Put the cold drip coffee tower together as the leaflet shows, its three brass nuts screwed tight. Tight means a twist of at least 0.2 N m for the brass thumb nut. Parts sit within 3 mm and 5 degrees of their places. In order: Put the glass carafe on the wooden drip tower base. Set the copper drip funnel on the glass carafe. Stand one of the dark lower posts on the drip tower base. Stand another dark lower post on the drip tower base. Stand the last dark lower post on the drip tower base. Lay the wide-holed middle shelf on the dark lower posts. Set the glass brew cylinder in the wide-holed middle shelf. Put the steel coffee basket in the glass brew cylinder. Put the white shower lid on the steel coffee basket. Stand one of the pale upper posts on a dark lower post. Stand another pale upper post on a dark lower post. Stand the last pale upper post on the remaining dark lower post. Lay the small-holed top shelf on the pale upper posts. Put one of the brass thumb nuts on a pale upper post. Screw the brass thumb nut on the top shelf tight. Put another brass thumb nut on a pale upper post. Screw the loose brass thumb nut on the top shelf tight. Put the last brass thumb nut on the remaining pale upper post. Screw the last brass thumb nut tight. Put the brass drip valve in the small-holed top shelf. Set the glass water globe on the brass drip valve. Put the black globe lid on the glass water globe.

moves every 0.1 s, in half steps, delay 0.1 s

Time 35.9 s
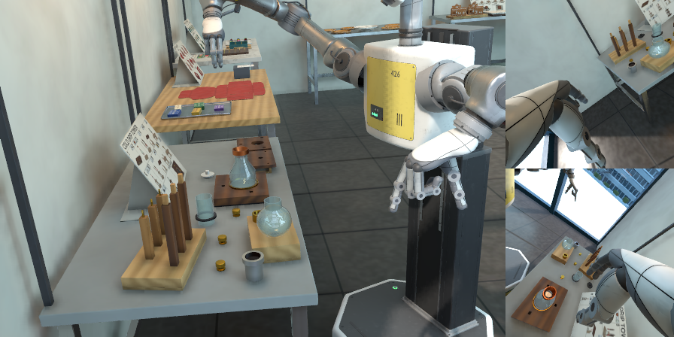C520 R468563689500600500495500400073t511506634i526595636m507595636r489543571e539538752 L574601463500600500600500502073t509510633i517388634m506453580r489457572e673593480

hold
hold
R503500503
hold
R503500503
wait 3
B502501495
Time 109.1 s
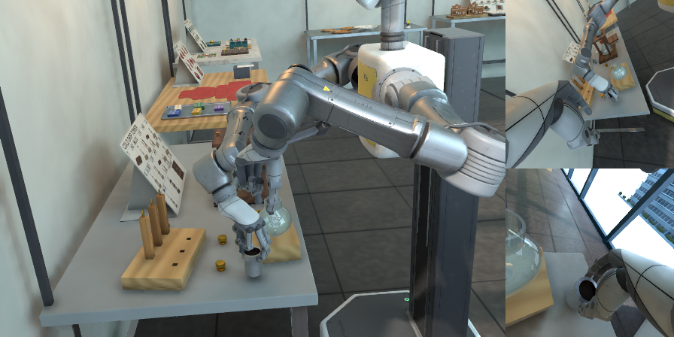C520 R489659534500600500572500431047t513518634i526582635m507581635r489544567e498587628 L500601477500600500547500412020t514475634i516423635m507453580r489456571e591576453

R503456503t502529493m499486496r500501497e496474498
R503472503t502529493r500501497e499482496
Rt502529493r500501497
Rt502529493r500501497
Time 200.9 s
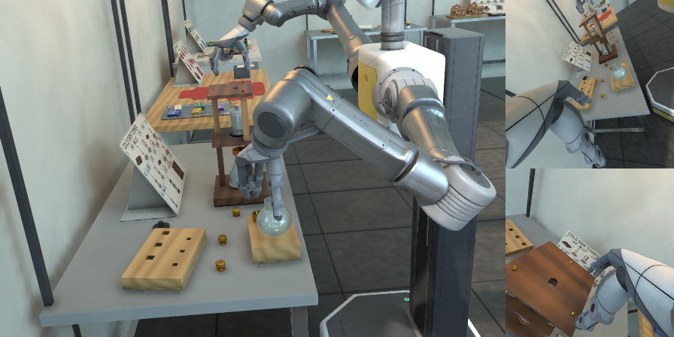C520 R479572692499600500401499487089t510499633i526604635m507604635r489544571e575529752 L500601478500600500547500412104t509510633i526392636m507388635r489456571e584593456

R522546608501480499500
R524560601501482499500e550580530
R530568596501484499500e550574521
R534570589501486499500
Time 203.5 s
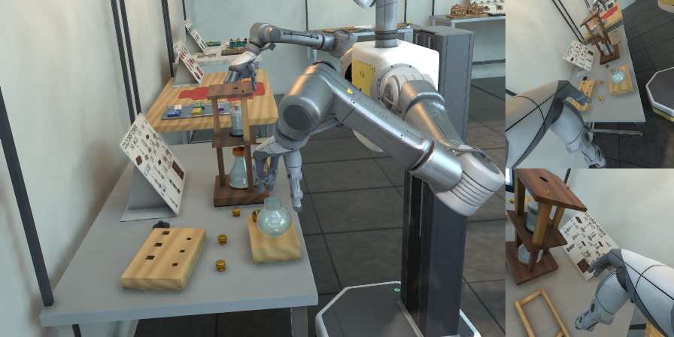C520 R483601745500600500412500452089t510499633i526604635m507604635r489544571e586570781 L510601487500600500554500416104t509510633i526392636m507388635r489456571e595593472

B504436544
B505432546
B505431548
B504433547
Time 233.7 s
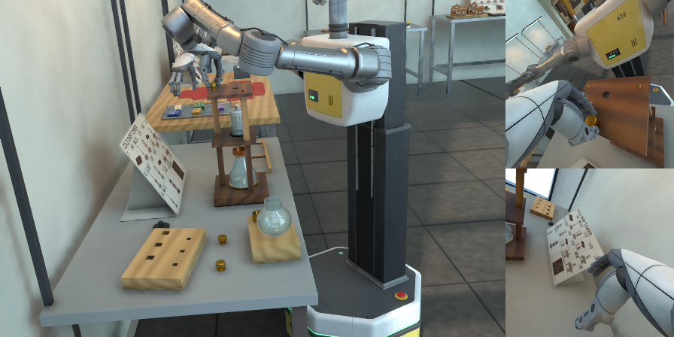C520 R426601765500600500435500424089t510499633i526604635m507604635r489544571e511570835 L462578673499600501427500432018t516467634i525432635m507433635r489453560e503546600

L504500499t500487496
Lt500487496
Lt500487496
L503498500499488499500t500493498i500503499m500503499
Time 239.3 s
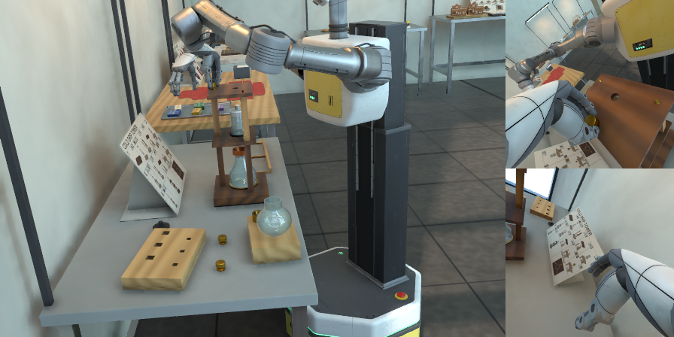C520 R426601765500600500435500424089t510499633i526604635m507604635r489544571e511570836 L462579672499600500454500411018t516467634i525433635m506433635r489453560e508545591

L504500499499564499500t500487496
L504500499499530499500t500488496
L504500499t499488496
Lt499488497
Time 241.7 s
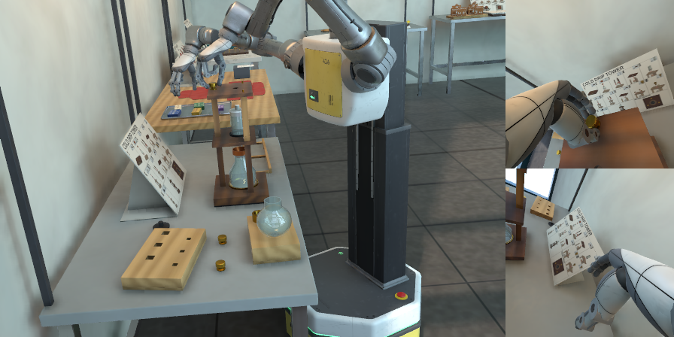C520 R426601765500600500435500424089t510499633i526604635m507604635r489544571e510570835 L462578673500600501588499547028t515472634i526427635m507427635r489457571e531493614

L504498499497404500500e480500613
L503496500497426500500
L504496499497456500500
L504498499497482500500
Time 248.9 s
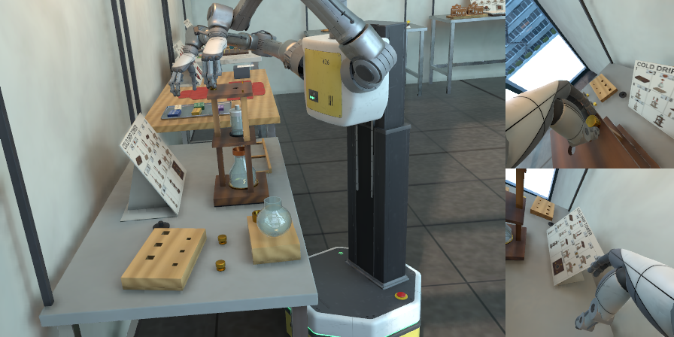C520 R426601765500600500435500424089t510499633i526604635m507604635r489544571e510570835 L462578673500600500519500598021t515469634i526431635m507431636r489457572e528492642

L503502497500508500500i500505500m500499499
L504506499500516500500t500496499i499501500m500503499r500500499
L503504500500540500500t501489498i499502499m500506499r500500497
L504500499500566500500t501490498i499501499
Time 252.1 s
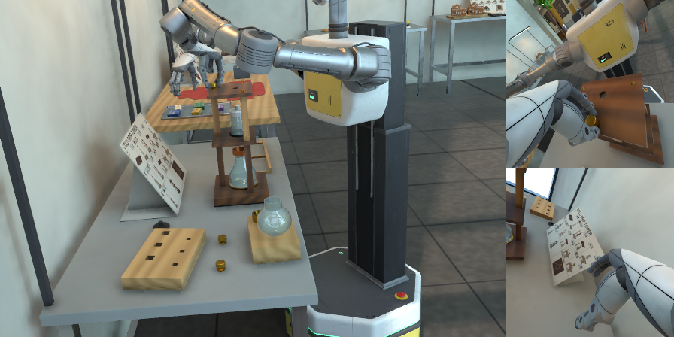C520 R426601765500600500435500424089t510499633i526604635m507604635r489544571e511570836 L462579673500600500427500432019t515468634i526433635m506433636r488453560e502546602

L504496496501398501500i500499500m500499500
L504496499501388501500t500501500i500499500m500499500e566456416
L504496499501386501500t500503500i500496500m500496500
L503496500503388503500t499504500e576414455
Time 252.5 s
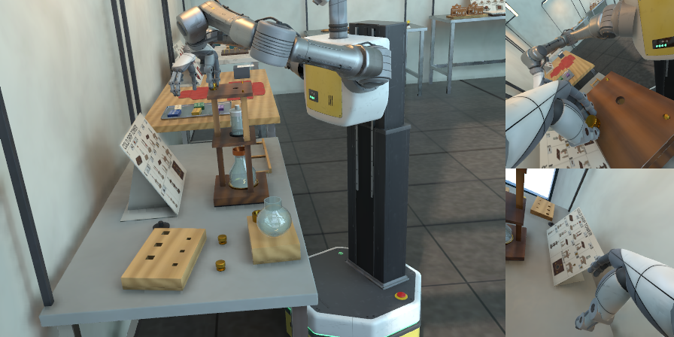C520 R426601765500600500435500424089t510499633i526604635m507604635r489544571e511570836 L462578672501600498493498400022t515470634i526431635m506431636r488453560e513539586

L503498500503392503500t500502500m500497500r500501501
L506496500503398503500m500498500r500502505
L506496500503404503500m501499500r501503507
L506498500501404504500r501503507
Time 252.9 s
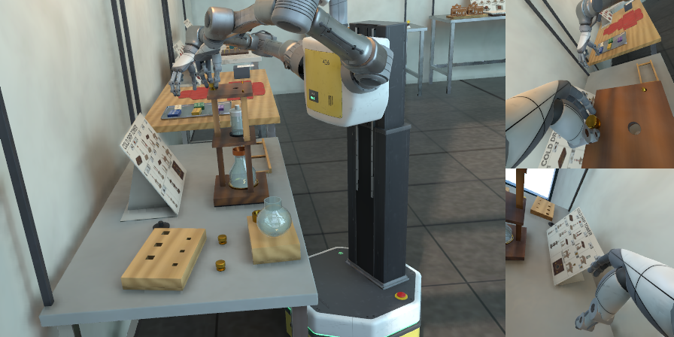C520 R426601765500600500435500424089t510499633i526604635m507604635r489544571e511570836 L462578673501600499566498425028t515472634i526428635m506427636r489455563e528518582

L504498499500400503500r500501506
L503498500500396503500i500499500r500500504e501440574
L503498500500390503500
L501496501498388504500e485444616
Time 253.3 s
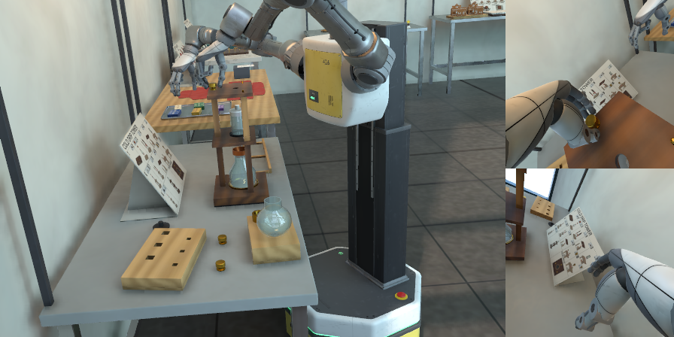C520 R426601765500600500435500424089t510499633i526604635m507604635r489544571e510570835 L462579672501600500599499490029t515472634i526427635m507427636r489457570e533503593

L501496501497386503500r500500501
L503496500497386500500e482464638
L504498499497386500500
L504498499496396501500
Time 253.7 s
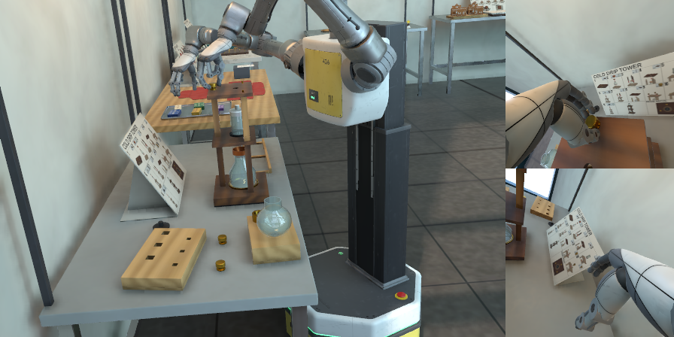C520 R426601765500600500435500424089t510499633i526604635m507604635r489544571e510570835 L462578673501600502574498568029t515472634i526427635m507427636r489456571e530493618

L503498500496418501500
L503498500497448500500
L504498499499476499500
hold
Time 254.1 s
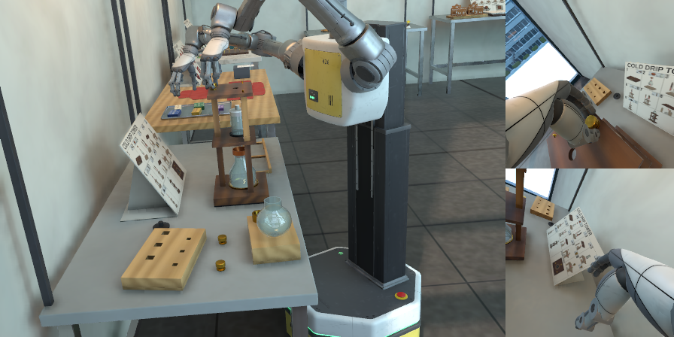C520 R426601765500600500435500424089t510499633i526604635m507604635r489544571e510570835 L462578673500600501530499595029t515472634i526427635m507427636r489456571e526493635

hold
hold
L503498500499490501500t501497500i500502500m500504500
L503498500499480501500t501495500i500504500m500506500
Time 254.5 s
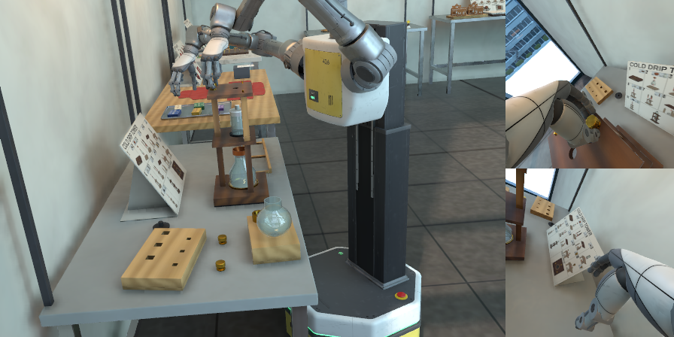C520 R426601765500600500435500424089t510499633i526604635m507604635r489544571e510570835 L462578673500600500528500596029t515472634i526427635m507427636r489456571e526494636

L503498500500484500500t501495500i500504500
Lt501496500i500504500m500506500
Lt500501500i500504500m500501499
Li500504500
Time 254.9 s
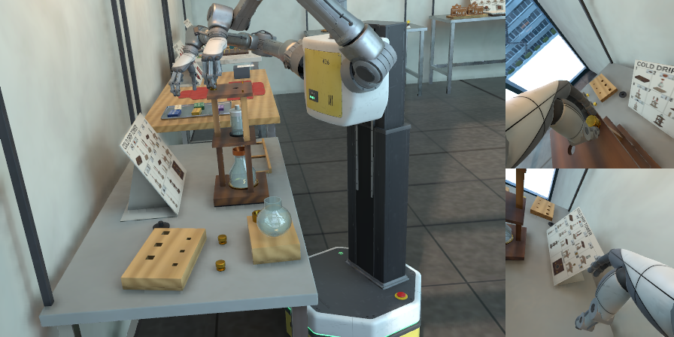C520 R426601765500600500435500424089t510499633i526604635m507604635r489544571e510570835 L462578673500600500520500598020t515469635i526431635m507432636r489456571e525494638

L504502499500506500500i500505500e501500504
L504504499500518500500t501496499i500500499m500502499
L503504500500542500500t501489498i499502499m500505499r500500498
L503502497500566500500t502484496i499504498m500507498r500500497
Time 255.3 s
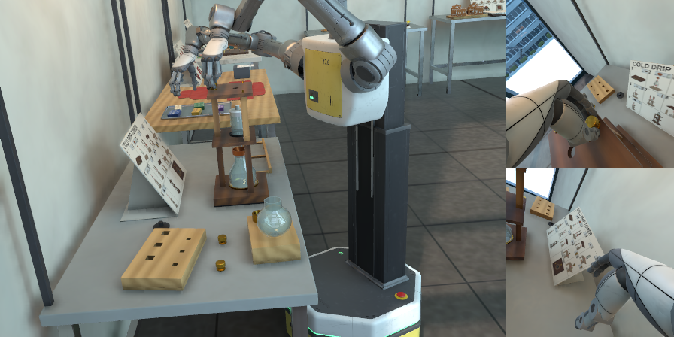C520 R426601765500600500435500424089t510499633i526604635m507604635r489544571e510570835 L462579673500600500529500596020t515470634i526433635m507433635r489456571e526494638

L503500497501588501500t501485496i499507498r500500497
L503500497501602501500t501486496m499507497r500500497e516504397
L504500499503608500500t501487496r500500497
L504500499501610499500t501487496r500500497e513534377
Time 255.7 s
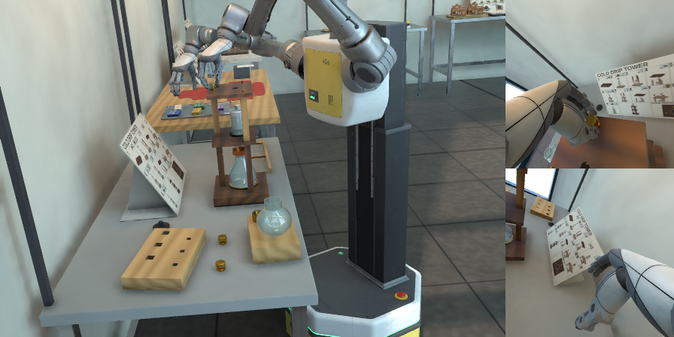C520 R426601765500600500435500424089t510499633i526604635m507604635r489544571e510570835 L462579673500600499582500557018t516467634i526433635m507433635r489456567e529493621

L504500499503610500500t501487496r500500497
L504500499503610500500t501487496r500499497e510556386
L503500497503608500500t501487496r500499497
L503500497503604500500t501487497r500499497
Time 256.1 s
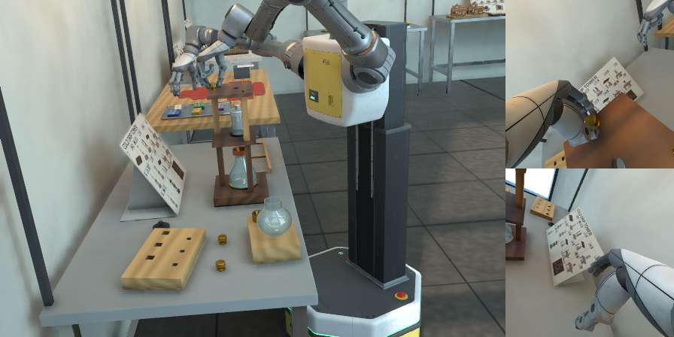C520 R426601765500600500435500424089t510499633i526604635m507604635r489544571e510570835 L462579673500600498598499478018t516467634i526433635m506434635r489456564e532501596

L501500499503598500500t501487497r500499498
L500500500503594500500t501487497r500499498e462602442
L500500500501596499500t501486496r500498499e431654444
L502500496503602497500t500486496e421656475
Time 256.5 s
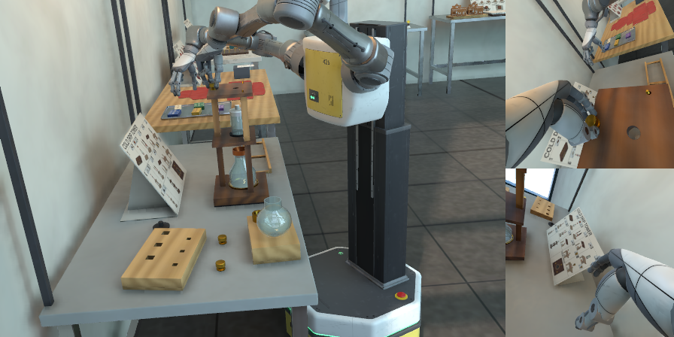C520 R426601765500600500435500424089t510499633i526604635m507604635r489544571e510570835 L462579673499600498559499419018t516467634i526433635m506434635r489454561e529516582

L503502497503608497500t500486496
L504500502501612499500t500486496
L504500502500612497500t500487496i498507498
L504500502499612496500t500487496e431544593
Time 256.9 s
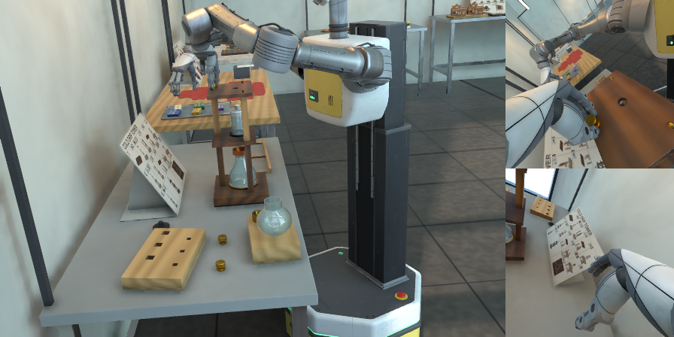C520 R426601765500600500435500424089t510499633i526604635m507604635r489544571e511570836 L462579672498600500483500401018t516467634i526433635m506434635r489453560e514542583

L503500500499604496500t500487496e446510598
L503500500499590499500t500487496
L506500500499562499500t500487496
L506500500499530499500t500487496e485500536
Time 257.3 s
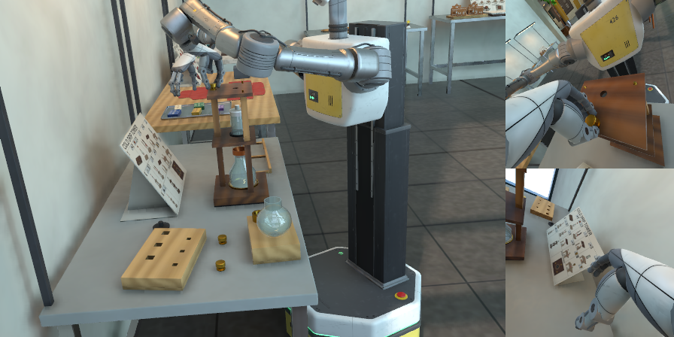C520 R426601765500600500435500424089t510499633i526604635m507604635r489544571e511570835 L462579673499600501423500436018t516467634i525433635m506434635r489453560e503547600

Lt500487497
Lt500487497
Lt499491498i499505499m501504499
L503498500500488500500t499495499i500502500m500502500
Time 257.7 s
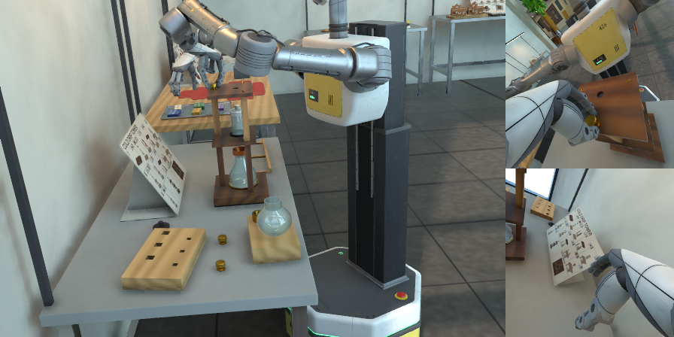C520 R426601765500600500435500424089t510499633i526604635m507604635r489544571e511570835 L462579673500600500419500442018t516468634i525433635m506434635r489453560e501547604

L503494500500466500500t500500499i500500499m499500500
L503494497500436500500i500499500m499500500e527486447
L504496496500408500500t500500499m500499500
L506496497501392501500t500501500i500499500m500499499
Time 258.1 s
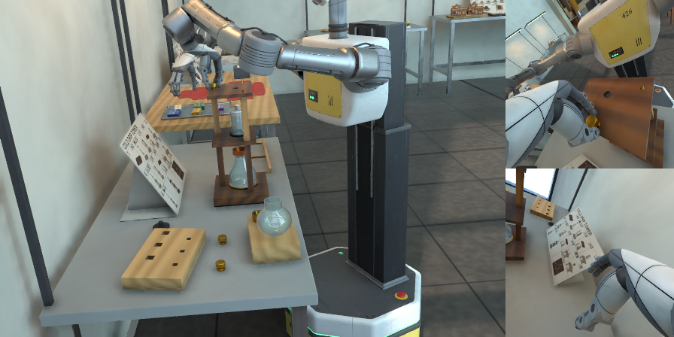C520 R426601765500600500435500424089t510499633i526604635m507604635r489544571e511570836 L462579673500600499443499418021t515469634i526431635m506433635r489453560e504546598

L504496499501388501500i500499499m500498499e567450420
L504496499501388501500t500503500i500497499m500497499
L504496499503390503500t500502500i500497500
L506498500503392503500t500501500r500501501e570400486
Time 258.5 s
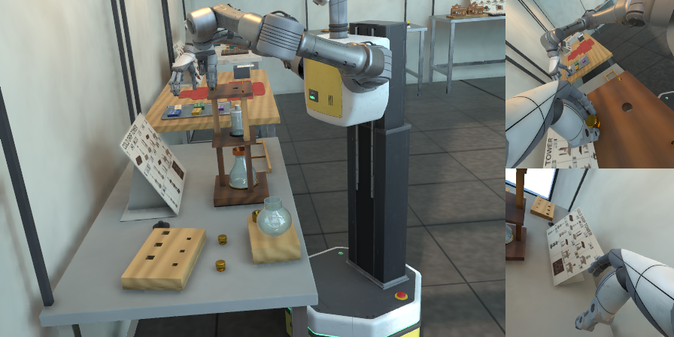C520 R426601765500600500435500424089t510499633i526604635m507604635r489544571e511570836 L462579672501600498522498403025t515471634i526429634m506430634r489453560e518535582

L506496500503398503500i500499501m501498501r500502505
L506496500501400504500i500499501m501498501r500503507
L504498502501400504500r500502507
L503498500500398503500r500501506
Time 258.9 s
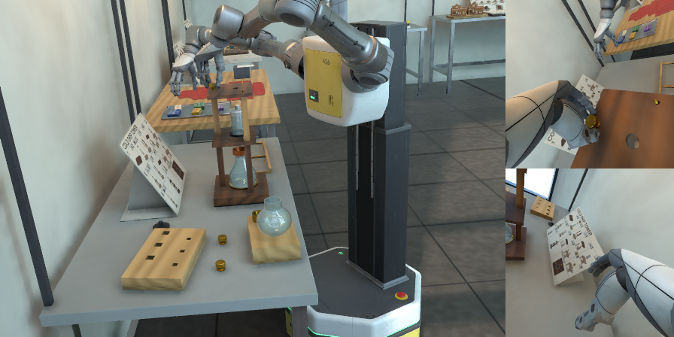C520 R426601765500600500435500424089t510499633i526604635m507604635r489544571e511570836 L463579673501600499584499445028t515472634i526427636m507428635r489456566e530514583

L501498499500394503500m500499500e491444580
L503498500500388503500
L504496502499388501500r500500501e482444621
L503496500496388501500
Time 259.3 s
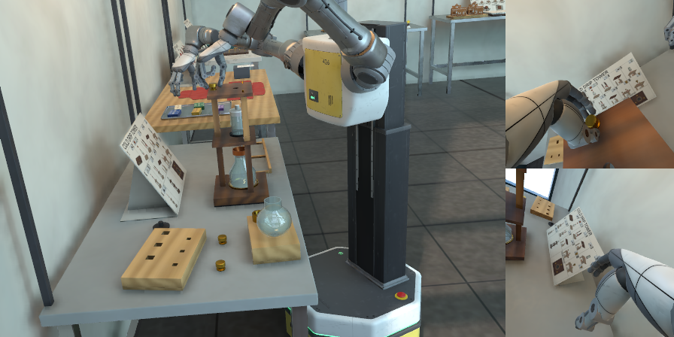C520 R426601765500600500435500424089t510499633i526604635m507604635r489544571e510570835 L463579673501600502598499522028t515472634i526427636m507427635r489456571e529503598

L503496500496386501500
L503498500496388501500e478484631
L503498500497408500500
L504496499497432500500
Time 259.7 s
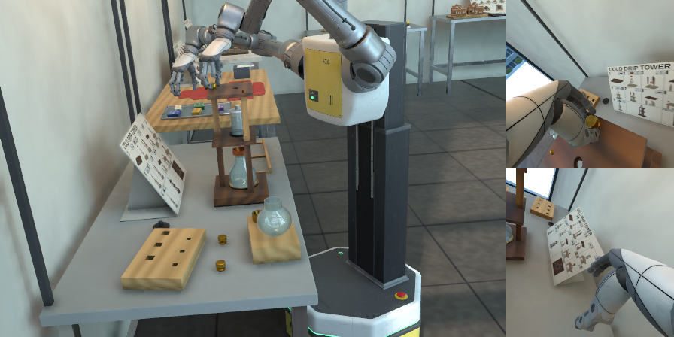C520 R426601765500600500435500424089t510499633i526604635m507604635r489544571e510570835 L462579673500600501551499586028t515472634i526427636m507427635r489456571e526495624

L506498497497462500500
L504498499497486500500
hold
hold
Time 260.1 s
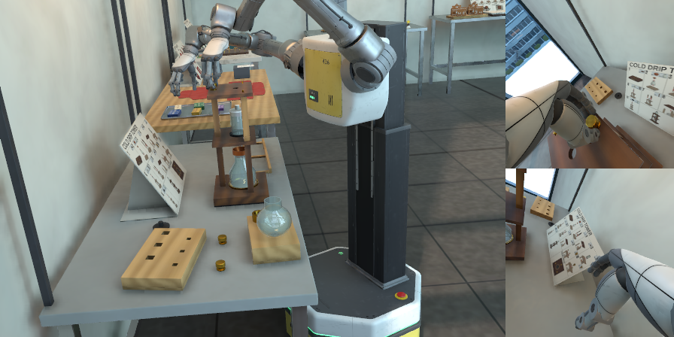C520 R426601765500600500435500424089t510499633i526604635m507604635r489544571e510570835 L462578673500600500529500596028t515472634i526427636m507427635r489456571e524496633

L503498500500488500500i500503499m500501500
L503498500500480500500t500497500i500506499m500504500
L503498500500486500500i500506500
Lt500497500m500505500
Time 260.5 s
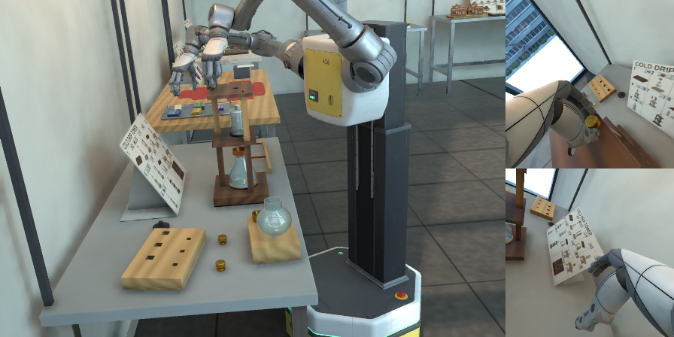C520 R426601765500600500435500424089t510499633i526604635m507604635r489544571e510570835 L462578673500600500521500598024t515470634i526431635m507429635r489456571e523496635

Lt500497500i500499500m500505500
L504500499t500500501m500505500
L504502499500506500500i500502500m500500499
L503506500500516500500t500495499i499505500m500502499r500500499
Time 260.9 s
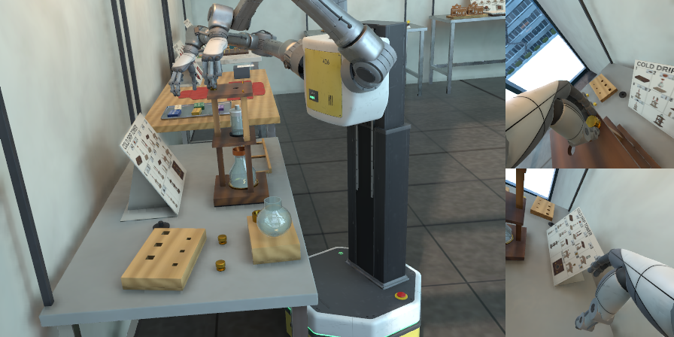C520 R426601765500600500435500424089t510499633i526604635m507604635r489544571e510570835 L462578673500600500520500598021t515470634i526431635m507433636r489456571e523496635

L501504499500540500500t501489497i499507499m500503499r500500497
L503500497500566500500t501491497i499505498m500502499e513494447
L504500496500588500500t501491497i499506498m500503499r500500497
L503500497501602501500t501490497r500500497
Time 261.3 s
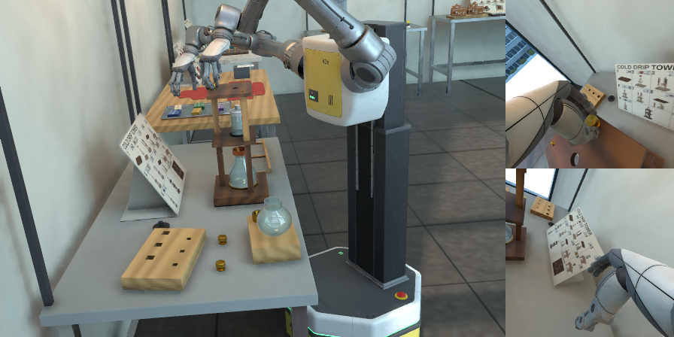C520 R426601765500600500435500424089t510499633i526604635m507604635r489544571e510570835 L462579673500600499554500584019t515468634i526433636m507433635r489456568e525495629

L504500499503608500500t501488497i499507498m500504499r500500497e516524383
L504500499503610500500t501487497i499508498r500500497
L504498499503610500500t501487497r500499497
L503498497503610500500t501487496m500505498r500499497e514556390
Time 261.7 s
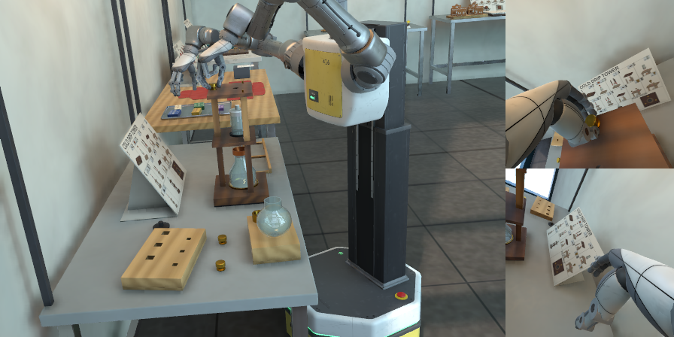C520 R426601765500600500435500424089t510499633i526604635m507604635r489544571e510570835 L462579673500600499598500519018t516468634i526433636m507434635r489456565e528500605

L503500497503608500500t501488496r500499497
L504500499503606500500t501488496
L501498499503602500500t501488496r500499498
L501498499503598500500t501487497e469592452
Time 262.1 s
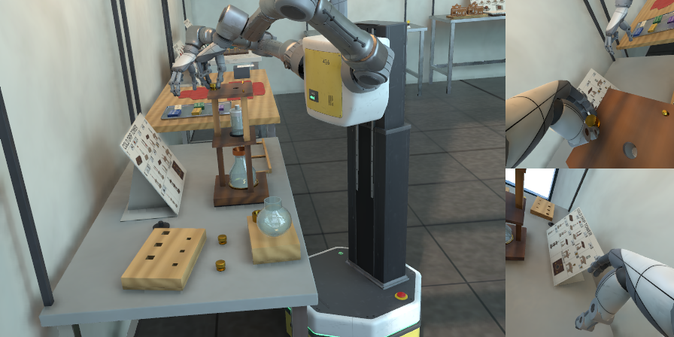C520 R426601765500600500435500424089t510499633i526604635m507604635r489544571e510570836 L463579673500600499583499444018t516468634i526433636m507434634r489455561e531511586

L501498499503598500500t501487497m499504499r500498499e440634460
L502500496501604499500t501487497
L503500497500610497500t501487497
L504498502500610497500t501487496
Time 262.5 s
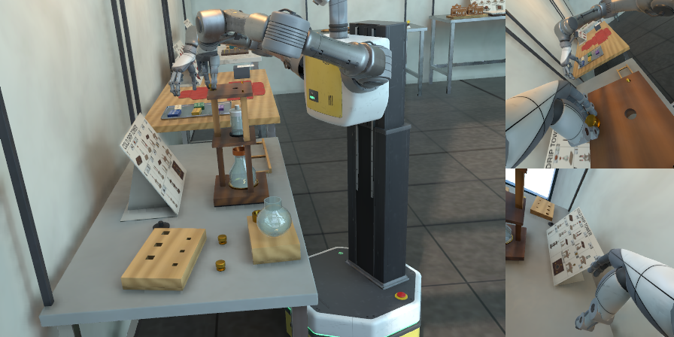C520 R426601765500600500435500424089t510499633i526604635m507604635r489544571e511570836 L462579672499600499522499402018t516468634i526433636m506434635r489453560e521533578

L503498503500610497500t500488496
L504500502500612497500t500488496e431542593
L506500500500604497500t500488496e445510596
L504498499499588499500t500488497
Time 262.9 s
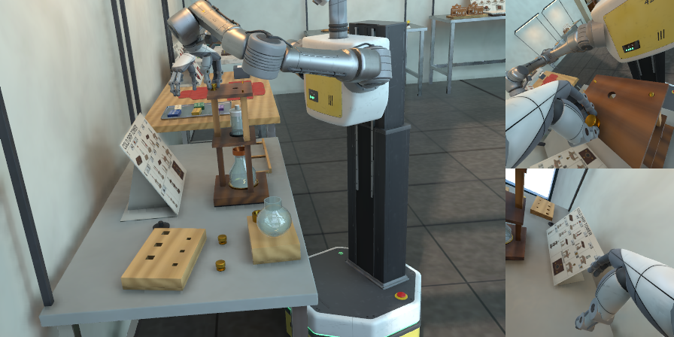C520 R426601765500600500435500424089t510499633i526604635m507604635r489544571e511570836 L462579673499600501444500417018t516468633i526433636m506434635r489453560e507547592

L504498499499560499500t500488497
L503498500499528499500t500488497
L504498499t500488496i499508497
Lt500488497
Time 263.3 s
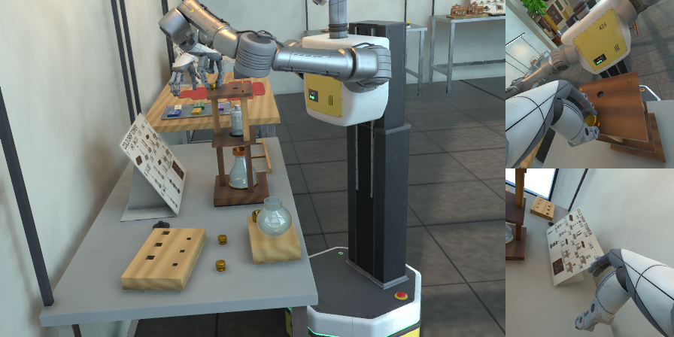C520 R426601765500600500435500424089t510499633i526604635m507604635r489544571e511570835 L462579673500600501419500442018t516468634i526433636m506434635r489453560e501548604

Lt500488496
Lt500488497
L503498500499496499500t500491498i499505498m500503499
L503494500500482500500t500497500i500502500m500501500e506490492
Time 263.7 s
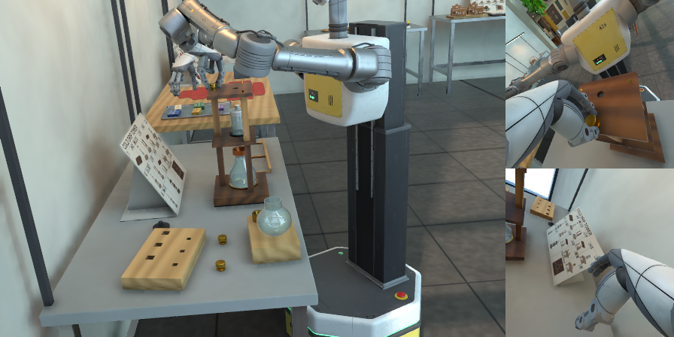C520 R426601765500600500435500424089t510499633i526604635m507604635r489544571e511570836 L462579673500600500419500442018t516468634i526433635m506434635r489453560e501548604

L504492499499464501500t500501500i500499500m500499500
L506492497499442501500
L504494499501428501500i500499500m500499500e533484439
L503498497503422500500t500501500i500499500m500499500
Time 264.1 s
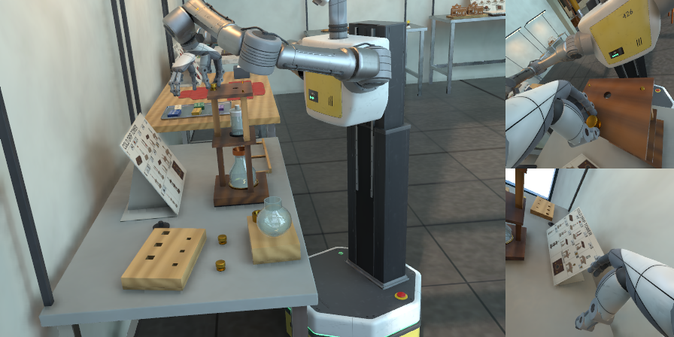C520 R426601765500600500435500424089t510499633i526604635m507604635r489544571e510570835 L462578673500600499442499419021t515470634i526432635m506433635r489453560e504546598

L503498497503424500500t500502500i500497500m500497500
L504498499501438501500
L504498499501456501500i500497500m500497500r500501502e529476470
L503498500503476500500i500497500m500497500r500502505
